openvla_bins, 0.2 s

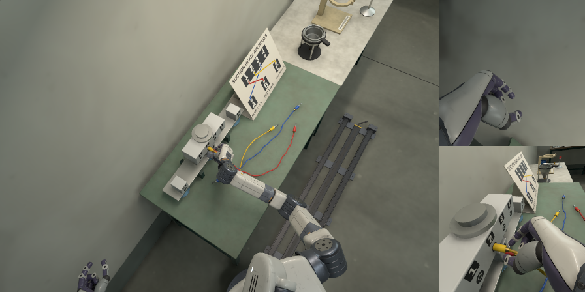R -22 25 1514, -52 -1 85, 55 -77 33, 8, tips 15 30 124, 15 64 125, 7 44 71, -10 41 63, -21 40 57. L -372 361 947, -10 -69 71, 99 -17 -2, 15, tips 15 -25 124, 15 -68 125, 6 -44 74, -10 -40 66, -21 -39 60. Base. Camera 1549, -7 -44 -90

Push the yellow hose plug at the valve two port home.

128 128 128 128 128 128 46 128 128 128 128 128 128 128 128 129 128 128 128 128 128 128 128 128 128 128 128 128 41 128 128 128 128 128 128 128 128 128 128 128 128 128 128 128 128 128 128
